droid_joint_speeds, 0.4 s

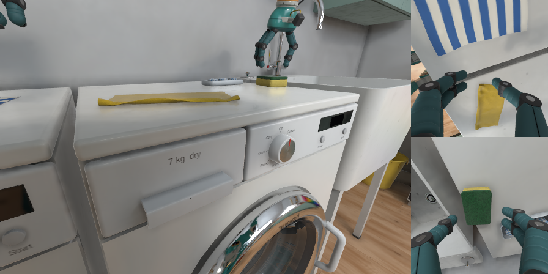R joints 129 41 109 48 82 85 46, 608 -588 77, 18 -5 -98, 28 96 0, 80, tips 0 -49 146, 12 48 147, -12 48 147. L joints 149 50 -98 95 -67 76 53, 528 21 126, 18 -6 -98, 93 -31 19, 44, tips 0 31 145, 12 -30 147, -12 -30 146. Torso joints 353. Camera 170 -50 64, 79 -50 -36, -53 -85 0

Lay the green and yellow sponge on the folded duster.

[-0.06, 0.05, 0.03, -0.10, 0.02, -0.02, 0.05, 0.37, 0.000, 0.000, 0.000, 0.000, 0.000, 0.000, 0.000, 0.000, 0.000, 0.00, 0.00, 0.00, -0.01, 0.00, 0.00, 0.00, 0.65, 0.000, 0.000, 0.000, 0.000, 0.000, 0.000, 0.000, 0.000, 0.000, 0.000]
